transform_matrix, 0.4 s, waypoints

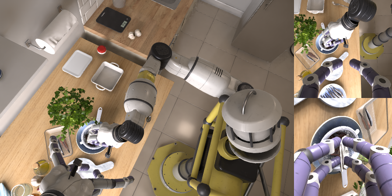R 693 128 92, 55 9 -83, 82 14 56, 0, tips 30 -15 236, 29 10 235, -29 9 236, -29 -16 236. L 602 283 438, -5 -57 -82, -100 9 0, 202, tips 29 158 208, 29 -164 206, -29 -13 234, -29 31 234. Camera 462 322 1295, 4 -40 -91, -93 -35 11
right matrix: -0.171 0.819 0.548 0.693 0.985 0.144 0.092 0.128 -0.003 0.556 -0.831 0.092; gripper: 0.000; thumb: 0.030 -0.015 0.236; index: 0.029 0.010 0.235; middle: -0.029 0.009 0.236; ring: -0.029 -0.016 0.236
left matrix: -0.078 -0.996 -0.052 0.602 -0.816 0.094 -0.570 0.283 0.573 -0.002 -0.820 0.438; gripper: 0.202; thumb: 0.029 0.158 0.208; index: 0.029 -0.164 0.206; middle: -0.029 -0.013 0.234; ring: -0.029 0.031 0.234

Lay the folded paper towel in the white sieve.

right matrix: -0.171 0.834 0.525 0.693 0.985 0.146 0.089 0.128 -0.002 0.532 -0.847 0.093; thumb: 0.030 -0.001 0.230; index: 0.029 -0.007 0.228; middle: -0.029 -0.008 0.228; ring: -0.029 0.001 0.228
left matrix: -0.078 -0.996 -0.052 0.602 -0.816 0.094 -0.571 0.283 0.573 -0.002 -0.820 0.438; ring: -0.029 0.032 0.235
